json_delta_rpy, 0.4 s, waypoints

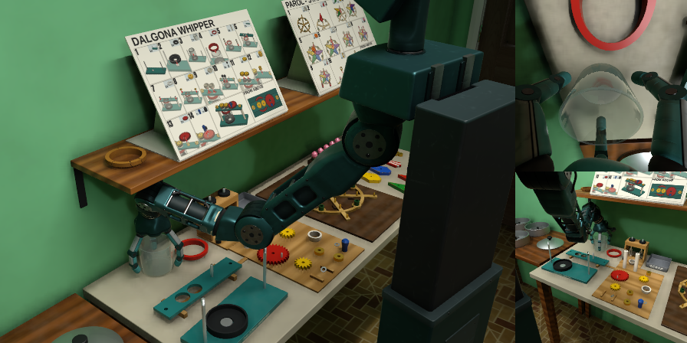R 561 240 833, 0 0 -100, -92 40 0, 102, tips 0 -59 153, 52 30 153, -52 30 153. Base. Camera -525 797 1698, 68 -57 -45, -64 -77 0

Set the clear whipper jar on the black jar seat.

{"arm": {"grip": 0.62, "thumb": {"thumb_x": 0.0, "thumb_y": 3.5, "thumb_z": 0.0}, "index": {"index_x": -6.2, "index_y": -3.3, "index_z": 0.0}, "middle": {"middle_x": 6.2, "middle_y": -3.3, "middle_z": 0.0}}}
